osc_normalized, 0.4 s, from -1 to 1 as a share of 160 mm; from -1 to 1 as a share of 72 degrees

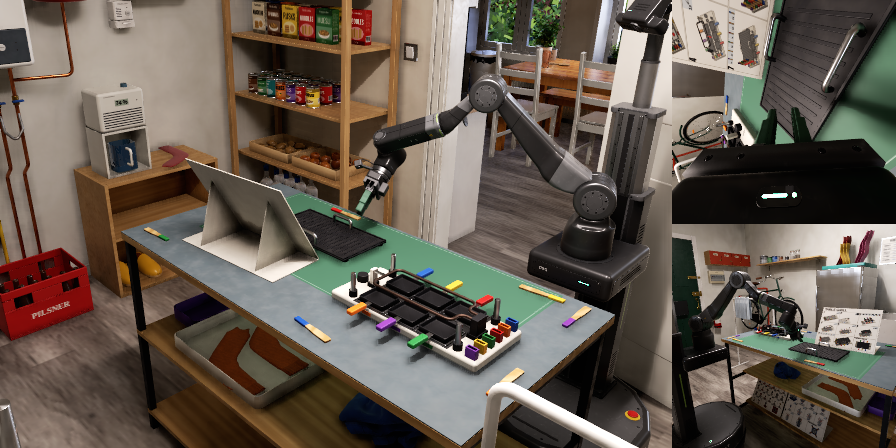R 444 -580 98, 74 7 -67, -60 -38 -70, 20. Base. Camera 1826 693 875, -65 -65 -40, -71 70 1

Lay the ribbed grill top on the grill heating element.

[-0.237, -0.439, -0.124, 0.167, -0.016, -0.200, 0.63, 0.000, 0.000, 0.000]
